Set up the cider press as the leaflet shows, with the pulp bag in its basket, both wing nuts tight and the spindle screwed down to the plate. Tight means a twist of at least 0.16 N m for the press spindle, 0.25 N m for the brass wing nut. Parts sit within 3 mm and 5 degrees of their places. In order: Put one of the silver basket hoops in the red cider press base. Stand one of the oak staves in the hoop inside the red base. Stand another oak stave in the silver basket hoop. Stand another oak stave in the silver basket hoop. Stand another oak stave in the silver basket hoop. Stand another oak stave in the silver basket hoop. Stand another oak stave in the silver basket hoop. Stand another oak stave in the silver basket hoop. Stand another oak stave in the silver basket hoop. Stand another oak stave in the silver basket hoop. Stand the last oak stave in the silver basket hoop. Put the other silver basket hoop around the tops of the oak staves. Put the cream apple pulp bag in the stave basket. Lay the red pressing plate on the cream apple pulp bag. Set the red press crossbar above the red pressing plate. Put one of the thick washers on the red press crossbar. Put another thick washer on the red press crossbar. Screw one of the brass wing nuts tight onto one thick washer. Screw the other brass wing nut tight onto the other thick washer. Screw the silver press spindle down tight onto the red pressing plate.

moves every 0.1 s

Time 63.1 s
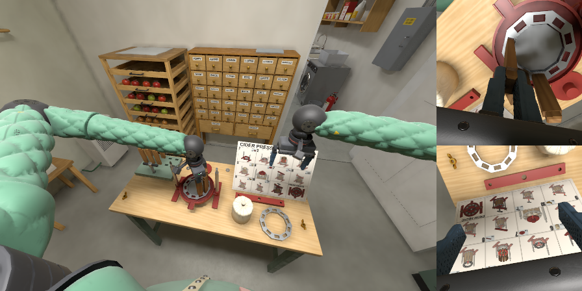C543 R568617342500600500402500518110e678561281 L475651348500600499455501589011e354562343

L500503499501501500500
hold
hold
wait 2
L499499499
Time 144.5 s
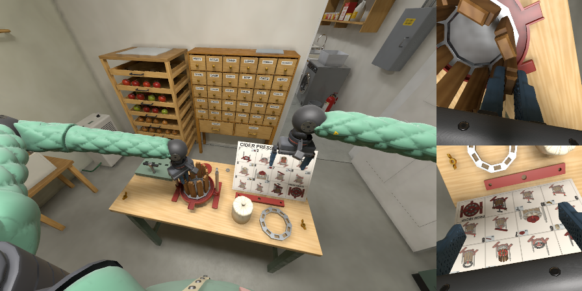C543 R568617342500600500402500518110e678562281 L458658352500600500428500430013e339567329

hold
L500499499
R501505493501498500492 L500490499
R503516483501495500500 L500475499
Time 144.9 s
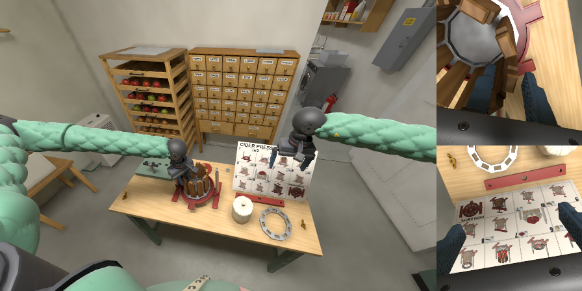C543 R568619340500600500401500516106e679562280 L458656352500600500428500430032e339566328

R505528475500492500482 L499462502e497483499
R506537471500490500500 L496454507e496479497
R506541473500490501492 L490455517e495482494
R505545475500491501500 L482462529e492484491
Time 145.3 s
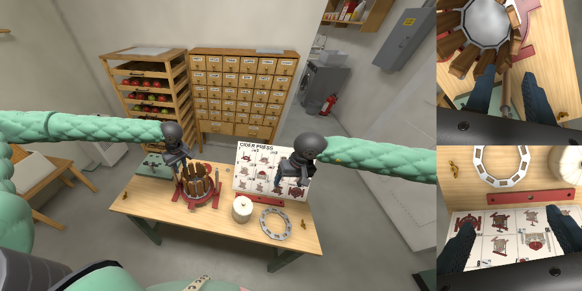C543 R570636330499600500400499502084e682569273 L454638358500600500428500430032e336559325

R504545479500493500495 L476474537
R503546481500493500500 L474483542
R503547484500494500496 L472487544
R502548486500496500500e499519496 L472488544
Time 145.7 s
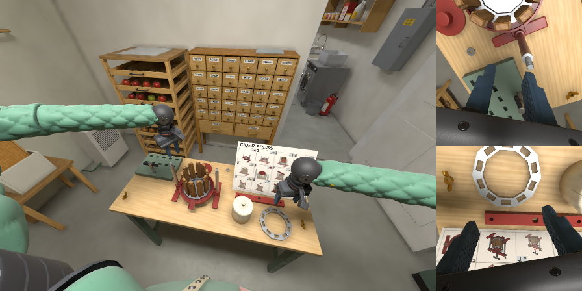C543 R572656322500600500400500492075e683577268 L443631376500600500428500430032e332555320

R502548488500497500500e498517499 L473488544
R502549490501497500500 L473488544
R502547493501498500497 L474488543
R501544495500499500507 L474488542e505495507
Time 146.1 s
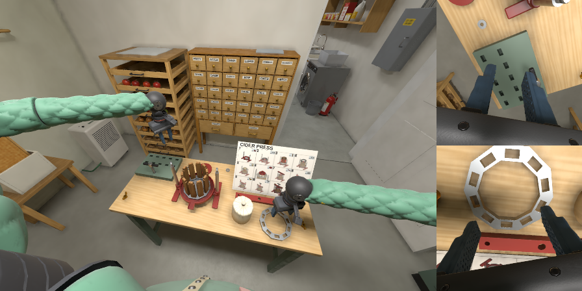C543 R573678319500600500401500489072e682586266 L432626396500600500428500430032e331554319

R501538497500499500500 L473488543e508495510
R500529498 L473487544e509497512
R500518499 L473487544e511496514
R500506500 L473487544
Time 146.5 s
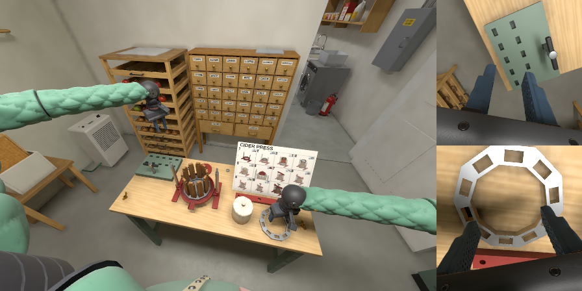C543 R573689318500600500401500488072e680591267 L420622415500600499428500430032e333551322

R501502498 L474489542
L477488538
L480490532
L485492524
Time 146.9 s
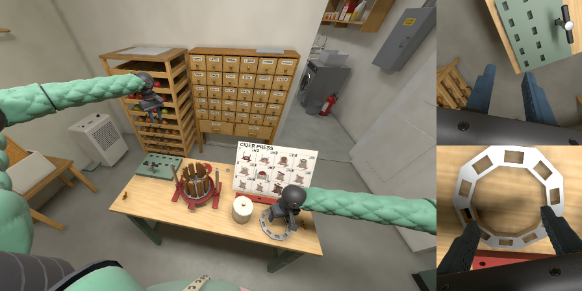C543 R573689318500600500401500488072e680592267 L410618431500600499428500430032e337551326

L491494515
L497496505
hold
hold
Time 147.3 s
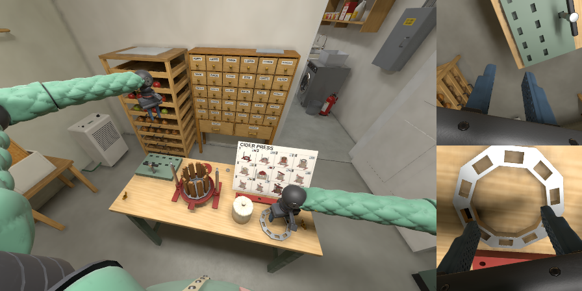C543 R573689318500600500401500488072e680592267 L408617434500600500428500430032e338551327

L501498499
R500506499
R500517499
R501522498
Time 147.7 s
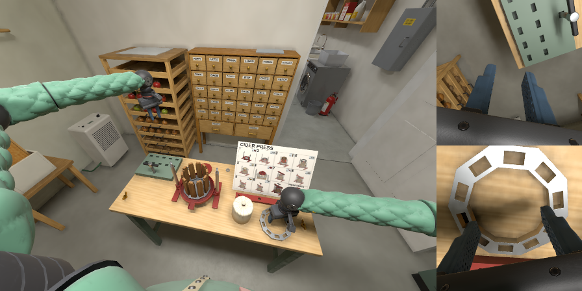C543 R573694318500600500401500488072e680594267 L408617434500600500428500430032e339551327

R501520498
R501518498
R500514499
R500508499 L501498498
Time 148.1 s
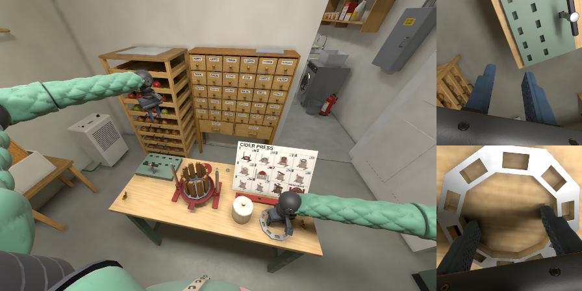C543 R573701318500600500401500488072e678597268 L408617434500600500428500430032e338551327

R501503499
R501500499500500500518
hold
hold
